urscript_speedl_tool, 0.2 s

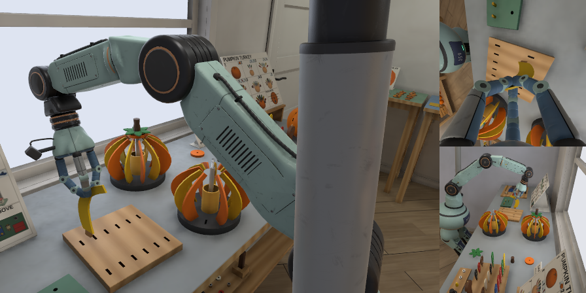R -277 406 627, 29 92 -25, -46 36 81, 1, tips 0 -7 146, 6 2 145, -10 6 147. Base. Camera 564, 3 40 92, 100 -8 0

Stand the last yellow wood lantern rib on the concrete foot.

speedl(in_tool([-0.216, -0.112, 0.006, -0.43, -0.08, -1.61]), a=5)
rq_move(250)
set_thumb([0.000, 0.000, 0.000])
set_index([0.000, 0.000, 0.000])
set_middle([0.000, 0.000, 0.000])
set_base([0.000, 0.000, 0.00])
